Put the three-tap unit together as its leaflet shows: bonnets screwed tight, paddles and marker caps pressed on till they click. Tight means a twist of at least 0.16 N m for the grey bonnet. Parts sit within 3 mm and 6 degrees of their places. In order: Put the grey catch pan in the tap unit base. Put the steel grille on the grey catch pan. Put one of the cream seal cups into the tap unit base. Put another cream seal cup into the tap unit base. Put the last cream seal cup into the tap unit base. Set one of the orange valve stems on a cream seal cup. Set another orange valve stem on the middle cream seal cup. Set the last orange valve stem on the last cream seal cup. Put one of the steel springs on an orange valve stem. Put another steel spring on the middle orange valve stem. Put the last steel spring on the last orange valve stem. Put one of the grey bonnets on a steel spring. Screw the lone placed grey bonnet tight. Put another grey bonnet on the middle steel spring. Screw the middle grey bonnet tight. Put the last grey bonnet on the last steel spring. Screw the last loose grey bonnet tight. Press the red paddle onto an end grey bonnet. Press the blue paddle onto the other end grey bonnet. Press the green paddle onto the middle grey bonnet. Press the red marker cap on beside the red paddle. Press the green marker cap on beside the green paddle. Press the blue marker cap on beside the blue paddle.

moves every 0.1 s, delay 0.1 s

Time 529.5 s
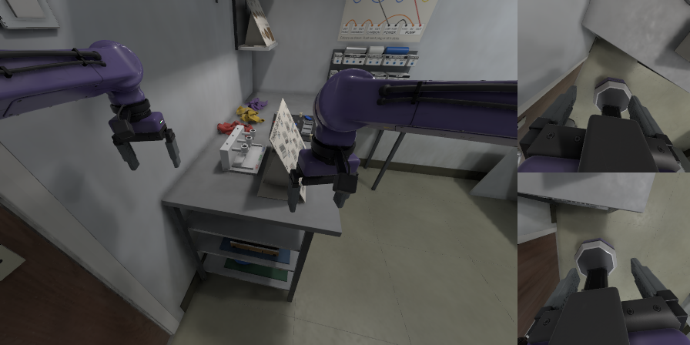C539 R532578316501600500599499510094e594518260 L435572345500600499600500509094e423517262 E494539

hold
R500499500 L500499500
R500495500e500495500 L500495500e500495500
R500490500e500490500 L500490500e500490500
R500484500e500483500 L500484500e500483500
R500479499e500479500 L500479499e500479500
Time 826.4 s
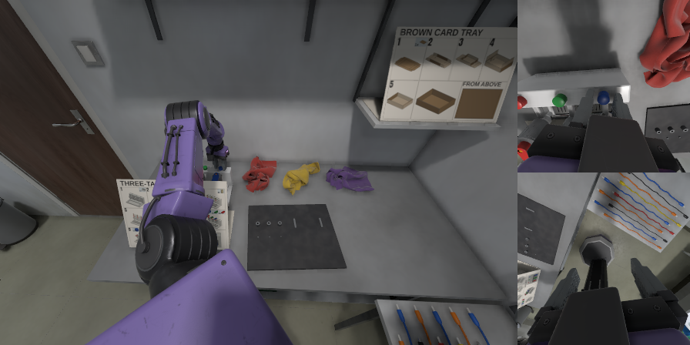C546 R593576246500600499559499419094e576515163 L453664418500600500595500469036e458559351 E553545

L500498500
L500488499
L500474496
L501456492
L500442486500500500540
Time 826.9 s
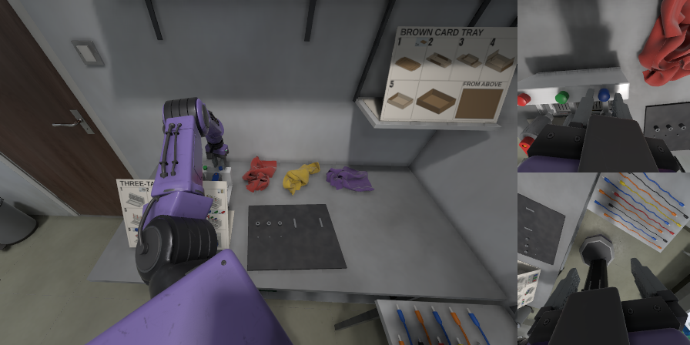C546 R593576245500600499559499419094e576515163 L453660418500600500595500469036e458556349 E553545

L500435480500500500540
L499436475499500500540
L499448474499500500522
L498463477
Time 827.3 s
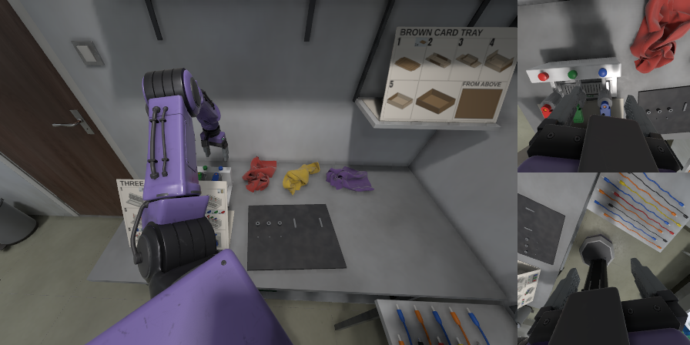C546 R593576246500600499559499419094e576515164 L453638412500600500595500469081e458538341 E553545

L499480485
hold
hold
hold
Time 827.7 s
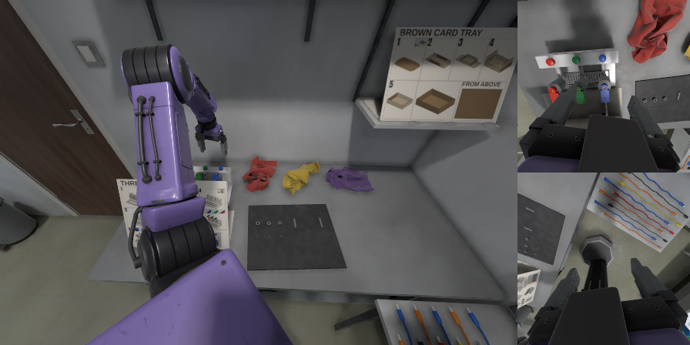C546 R593576246500600499559499419094e576516164 L453628406500600500595500469094e458529335 E553545

hold
hold
hold
hold
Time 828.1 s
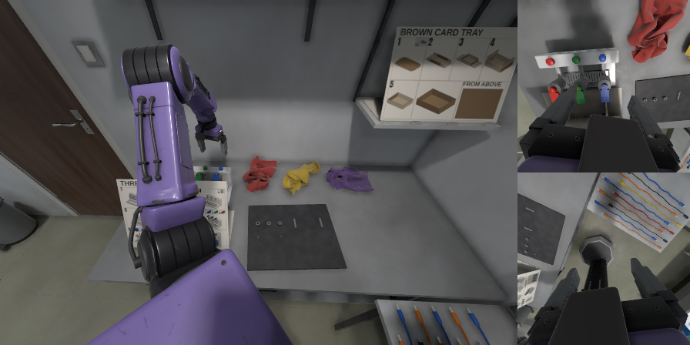C546 R593576246500600499559499419094e576515163 L453629406500600500595500469094e458529335 E553545

hold
hold
hold
hold
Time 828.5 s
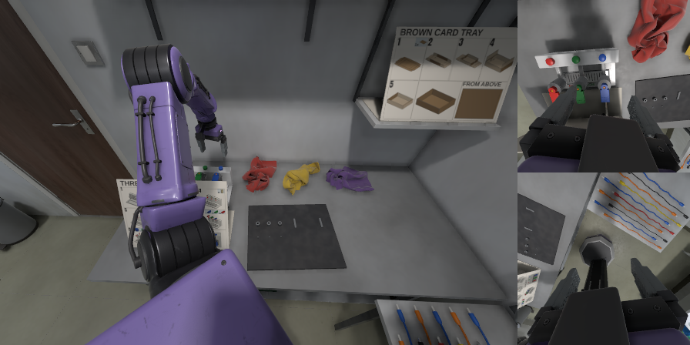C546 R593576246500600499559499419094e576515163 L453629406500600500595500469094e458529335 E553545

hold
hold
hold
hold
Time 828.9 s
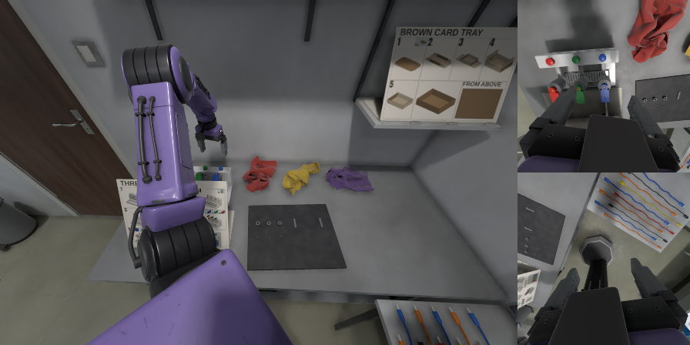C546 R593576246500600499559499419094e576515163 L453629406500600500595500469094e458529335 E553545

done
